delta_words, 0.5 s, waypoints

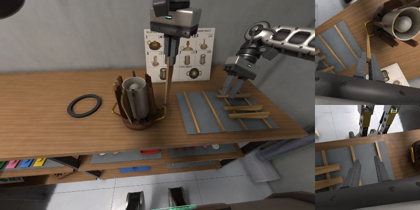R 272 274 307, -32 79 -52, -92 -38 -2, 31. L 39 151 323, 0 100 0, -80 0 59, 7. Base. Head -5 48. Camera 426, 0 74 67, 100 0 0

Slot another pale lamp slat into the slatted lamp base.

R right 20 down 7 near 4 tipaway 9 ccw 19 tipleft 1 L down 9 away 2 cw 22 close 7 B500500500
